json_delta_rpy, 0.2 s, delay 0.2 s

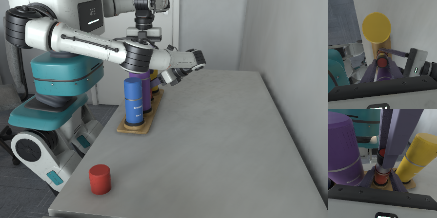R 296 113 74, -81 23 -55, 27 96 0, 51. L 300 111 151, 0 0 -100, 100 4 0, 42. Base. Camera 552 -970 501, -15 89 -43, 99 16 0

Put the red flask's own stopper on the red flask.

{"right": {"rotation": {"roll": 0.2, "pitch": 0.1, "yaw": -0.1}, "grip": 0.32}, "left": {"grip": 0.43}}
